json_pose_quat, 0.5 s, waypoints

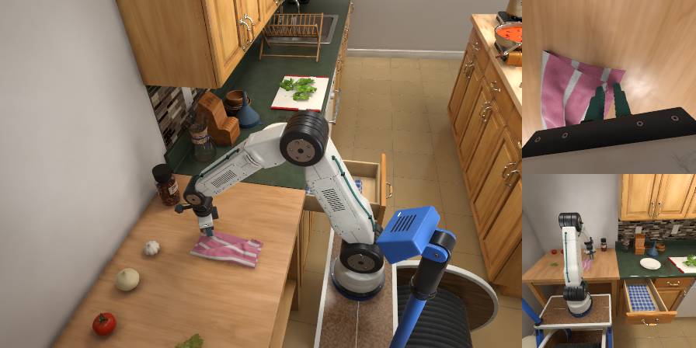R 777 -54 936, 3 -6 -100, 45 -89 6, 17. Camera 305 666 1924, 24 -71 -66, -96 -26 -8
{"arm": {"position": [0.777, -0.054, 0.936], "rotation": [0.031, 0.972, 0.231, 0.009], "gripper": 0.017}}

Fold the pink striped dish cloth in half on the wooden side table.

{"arm": {"position": [0.777, -0.053, 0.930], "rotation": [0.031, 0.972, 0.232, 0.010], "gripper": 0.008}}
